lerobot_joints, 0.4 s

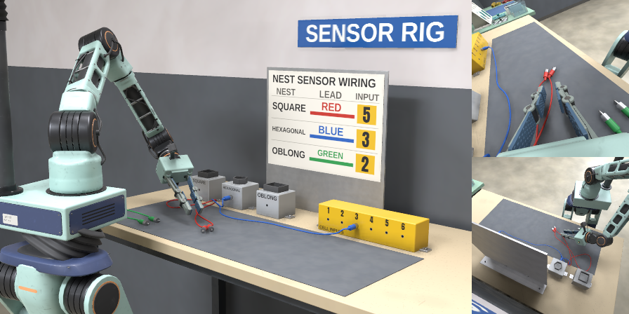R joints -31 50 -28 112 156 -60 145, 354 -138 50, -42 -70 -58, -85 52 0, 24. Torso joints 381. Base. Camera -1170 -1140 517, 86 48 -17, 49 -87 0
{"j1.pos": -30.6, "j2.pos": 49.8, "j3.pos": -28.2, "j4.pos": 112.1, "j5.pos": 156.2, "j6.pos": -60.1, "j7.pos": 144.9, "grip.pos": 17, "t1.pos": 381.4, "forward.pos": 0.0, "left.pos": 0.0, "turn_left.pos": 0.0}

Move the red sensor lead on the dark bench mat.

{"j1.pos": -27.0, "j2.pos": 53.1, "j3.pos": -26.9, "j4.pos": 112.5, "j5.pos": 155.3, "j6.pos": -56.7, "j7.pos": 147.2, "grip.pos": 17, "t1.pos": 382.2, "forward.pos": 0.0, "left.pos": 0.0, "turn_left.pos": 0.0}
